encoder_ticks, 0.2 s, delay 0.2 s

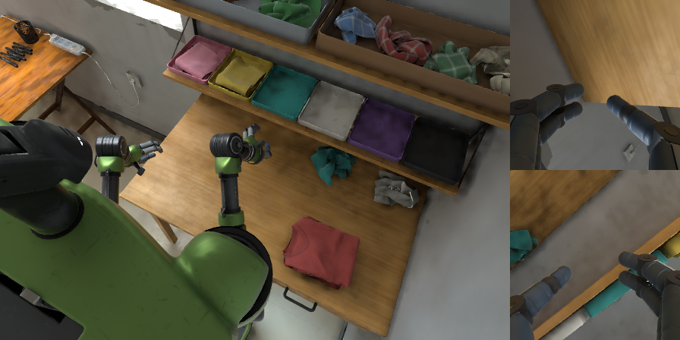R joints -32 13 112 -41 -105 -31, 616 -22 1083, 84 14 -53, 20 82 53, 50, tips 0 -34 145, 12 33 147, -12 33 147. L joints 29 -16 131 -1 -97 -58, 440 338 971, 74 -20 -64, -49 49 -72, 25, tips 0 21 145, 12 -20 146, -12 -20 146. Torso joints 687. Base. Camera 3 -305 2017, 45 22 -86, 46 -89 1
1684,2200,3319,1584,856,1700,50,0,-34,145,12,33,147,-12,33,147,2376,1866,3533,2034,942,1383,25,0,21,145,12,-20,146,-12,-20,146,687,0,0,2048

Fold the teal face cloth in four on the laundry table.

1734,2171,3329,1694,855,1833,50,0,-34,145,12,33,146,-12,33,147,2376,1866,3533,2034,942,1383,25,0,22,145,12,-20,146,-12,-20,146,687,0,0,2048
